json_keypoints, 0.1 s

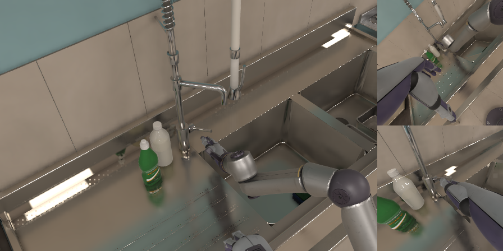R 733 -294 382, 58 40 -71, 43 -89 -14, 34, tips 61 114 82, 33 159 105, 6 170 111, -22 161 105. L 321 -17 623, 0 0 -100, -89 46 0, 106, tips 17 12 136, 28 -115 137, 6 -116 138, -18 -116 134. Camera 166 285 1418, 50 -48 -72, -75 -66 -7
{"right": {"points": [664.3, -341.8, 468.1, 721.8, -270.2, 386.2, 745.1, -318.1, 378.5], "thumb": [60.9, 114.0, 82.0], "index": [33.5, 158.6, 105.3], "middle": [5.5, 170.1, 110.8], "ring": [-22.4, 161.4, 105.1]}, "left": {"points": [320.4, -17.0, 743.2, 264.9, 12.2, 623.2, 376.1, -46.2, 623.3], "thumb": [16.5, 12.1, 135.8], "index": [28.4, -114.9, 137.3], "middle": [5.5, -115.6, 137.8], "ring": [-17.6, -116.1, 133.8]}}

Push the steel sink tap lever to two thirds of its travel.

{"right": {"points": [669.5, -339.5, 462.1, 730.1, -267.7, 382.8, 752.6, -315.5, 374.7], "index": [33.1, 158.6, 105.3], "middle": [5.5, 169.8, 110.8], "ring": [-22.0, 161.0, 105.2]}, "left": {"points": [320.7, -16.9, 743.3, 265.1, 12.2, 623.2, 376.3, -46.2, 623.3]}}
